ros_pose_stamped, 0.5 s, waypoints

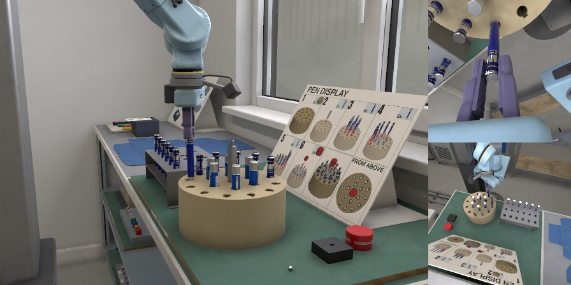R 132 -399 208, 0 0 -100, -87 49 0, 14. Camera -627 -163 350, 92 -35 -20, -36 -93 0
pose: {position: {x: 0.1324, y: -0.3989, z: 0.2081}, orientation: {x: 0.506, y: -0.863, z: 0.000, w: 0.001}}
gripper: {position: 0.0138}

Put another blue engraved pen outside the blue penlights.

pose: {position: {x: 0.1324, y: -0.3989, z: 0.1941}, orientation: {x: 0.502, y: -0.865, z: 0.000, w: 0.001}}
gripper: {position: 0.0089}
